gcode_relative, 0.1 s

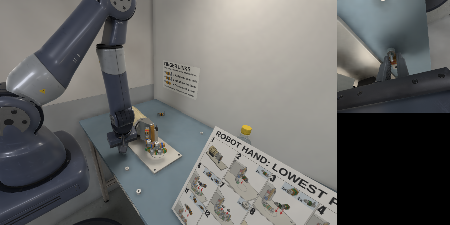R 336 68 28, 6 34 -94, -99 15 -1, 15. Base. Camera 121 -472 500, 60 66 -46, 75 -66 3

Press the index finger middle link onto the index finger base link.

G91 G1 X0.7 Y0.1 Z10.6 A0.0 B0.0 C0.0 S0.0
